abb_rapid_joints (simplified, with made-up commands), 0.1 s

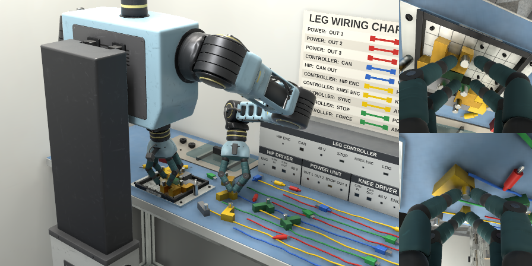R joints 57 18 -94 80 -103 95 -55, 338 -88 44, -40 -24 -88, 53 -85 0, 9, tips 18 -12 131, 19 14 131, -19 7 132, -19 -7 132. L joints 79 29 -133 128 -139 63 -133, 253 99 45, 11 -3 -99, -32 94 -7, 20, tips 19 18 131, 19 -18 131, -19 -14 130, -19 14 130. Torso joints 853. Base. Camera -854 -944 787, 72 59 -37, 64 -77 1
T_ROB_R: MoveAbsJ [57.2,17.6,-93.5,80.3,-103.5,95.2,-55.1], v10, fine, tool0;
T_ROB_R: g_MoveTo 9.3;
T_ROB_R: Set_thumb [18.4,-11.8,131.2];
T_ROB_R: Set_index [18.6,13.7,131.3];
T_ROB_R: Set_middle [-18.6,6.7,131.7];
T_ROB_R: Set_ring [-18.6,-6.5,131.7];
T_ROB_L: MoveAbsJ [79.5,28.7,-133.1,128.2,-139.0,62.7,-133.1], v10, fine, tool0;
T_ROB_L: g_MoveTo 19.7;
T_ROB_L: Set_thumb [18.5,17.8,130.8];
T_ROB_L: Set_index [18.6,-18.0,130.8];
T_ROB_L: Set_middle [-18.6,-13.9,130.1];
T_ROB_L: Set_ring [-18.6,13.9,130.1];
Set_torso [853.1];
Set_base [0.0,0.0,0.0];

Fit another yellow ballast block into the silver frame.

T_ROB_R: MoveAbsJ [57.1,17.5,-93.6,80.1,-103.5,95.2,-55.1], v10, fine, tool0;
T_ROB_R: g_MoveTo 0.0;
T_ROB_R: Set_thumb [18.4,10.2,119.2];
T_ROB_R: Set_index [18.6,-18.3,112.3];
T_ROB_R: Set_middle [-18.6,-21.3,110.7];
T_ROB_R: Set_ring [-18.6,22.5,110.7];
T_ROB_L: MoveAbsJ [81.4,29.7,-132.6,130.5,-137.6,63.4,-133.4], v100, fine, tool0;
T_ROB_L: g_MoveTo 20.2;
T_ROB_L: Set_thumb [18.5,17.7,130.7];
T_ROB_L: Set_index [18.6,-18.1,130.7];
T_ROB_L: Set_middle [-18.6,-17.2,130.8];
T_ROB_L: Set_ring [-18.6,17.3,130.8];
Set_base [-0.1,0.0,0.0];
